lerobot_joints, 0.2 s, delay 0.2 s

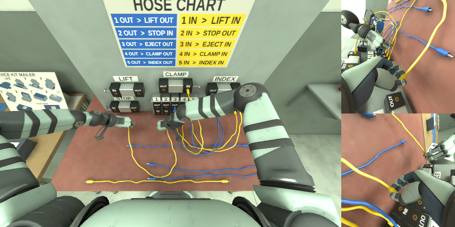R joints 99 8 52 97 28 15 -101, 481 28 901, 38 -24 -89, 7 97 -24, 8, tips 10 28 104, 20 47 105, 5 49 105, -8 36 47. L joints 115 54 24 106 2 -13 -136, 483 242 929, 40 2 -92, -3 100 1, 8, tips 10 -27 104, 20 -47 105, 4 -47 105, -8 -36 47. Torso joints 823. Base. Head 0 54. Camera 127 3 1546, 58 0 -81, 0 -100 0
{"right_j1.pos": 99.1, "right_j2.pos": 7.6, "right_j3.pos": 52.1, "right_j4.pos": 97.3, "right_j5.pos": 28.1, "right_j6.pos": 15.4, "right_j7.pos": -100.7, "right_grip.pos": 10, "right_thumb_x.pos": 10.4, "right_thumb_y.pos": 27.9, "right_thumb_z.pos": 103.8, "right_index_x.pos": 20.2, "right_index_y.pos": 47.5, "right_index_z.pos": 105.2, "right_middle_x.pos": 5.4, "right_middle_y.pos": 49.2, "right_middle_z.pos": 105.0, "right_ring_x.pos": -8.3, "right_ring_y.pos": 36.3, "right_ring_z.pos": 46.6, "left_j1.pos": 115.5, "left_j2.pos": 54.3, "left_j3.pos": 24.3, "left_j4.pos": 105.8, "left_j5.pos": 1.8, "left_j6.pos": -13.1, "left_j7.pos": -135.9, "left_grip.pos": 10, "left_thumb_x.pos": 10.3, "left_thumb_y.pos": -26.7, "left_thumb_z.pos": 104.2, "left_index_x.pos": 20.2, "left_index_y.pos": -46.9, "left_index_z.pos": 104.8, "left_middle_x.pos": 4.1, "left_middle_y.pos": -47.1, "left_middle_z.pos": 104.8, "left_ring_x.pos": -8.3, "left_ring_y.pos": -35.8, "left_ring_z.pos": 46.7, "t1.pos": 822.8, "forward.pos": 0.0, "left.pos": 0.0, "turn_left.pos": 0.0, "pan.pos": 0.1, "tilt.pos": 54.3}

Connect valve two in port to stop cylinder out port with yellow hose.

{"right_j1.pos": 92.2, "right_j2.pos": 1.6, "right_j3.pos": 50.6, "right_j4.pos": 70.9, "right_j5.pos": 26.5, "right_j6.pos": -8.7, "right_j7.pos": -107.7, "right_grip.pos": 0, "right_thumb_x.pos": 14.3, "right_thumb_y.pos": 49.8, "right_thumb_z.pos": 95.7, "right_index_x.pos": 18.2, "right_index_y.pos": 38.4, "right_index_z.pos": 102.1, "right_middle_x.pos": 4.3, "right_middle_y.pos": 37.7, "right_middle_z.pos": 99.0, "right_ring_x.pos": -8.3, "right_ring_y.pos": 36.4, "right_ring_z.pos": 46.5, "left_j1.pos": 103.9, "left_j2.pos": 42.1, "left_j3.pos": 30.1, "left_j4.pos": 83.1, "left_j5.pos": 1.0, "left_j6.pos": -30.2, "left_j7.pos": -126.3, "left_grip.pos": 0, "left_thumb_x.pos": 12.9, "left_thumb_y.pos": -49.5, "left_thumb_z.pos": 95.3, "left_index_x.pos": 18.0, "left_index_y.pos": -37.9, "left_index_z.pos": 101.0, "left_middle_x.pos": 4.2, "left_middle_y.pos": -35.9, "left_middle_z.pos": 99.1, "left_ring_x.pos": -8.3, "left_ring_y.pos": -35.9, "left_ring_z.pos": 46.6, "t1.pos": 824.0, "forward.pos": -0.1, "left.pos": 0.0, "turn_left.pos": 0.0, "pan.pos": 0.1, "tilt.pos": 54.2}
